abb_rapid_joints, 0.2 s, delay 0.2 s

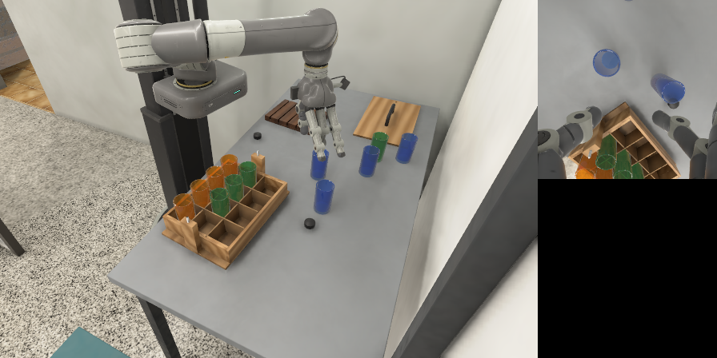R joints 59 69 99 116 -106 108 54, 533 18 196, 6 -4 -100, 87 -50 7, 66, tips 0 -46 175, 30 116 164, 0 43 178, -30 125 157. Torso joints 780. Base. Camera 968 -676 741, -49 57 -66, 76 65 0
MoveAbsJ [58.6,69.3,98.6,115.9,-106.2,107.8,54.0], vmax, fine, tool0;
g_MoveTo 65.7;
Set_thumb [0.0,-45.6,175.4];
Set_index [30.3,116.2,164.3];
Set_middle [0.0,43.4,177.6];
Set_ring [-30.3,124.7,156.9];
Set_torso [780.3];
Set_base [0.0,0.0,0.0];

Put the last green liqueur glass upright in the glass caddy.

MoveAbsJ [42.7,70.2,94.8,108.0,-108.2,107.7,61.4], vmax, fine, tool0;
g_MoveTo 66.6;
Set_thumb [0.0,-46.0,175.4];
Set_index [30.3,121.3,159.6];
Set_middle [0.0,43.8,177.6];
Set_ring [-30.3,125.0,156.4];
Set_torso [779.2];
Set_base [-0.1,0.0,0.0];
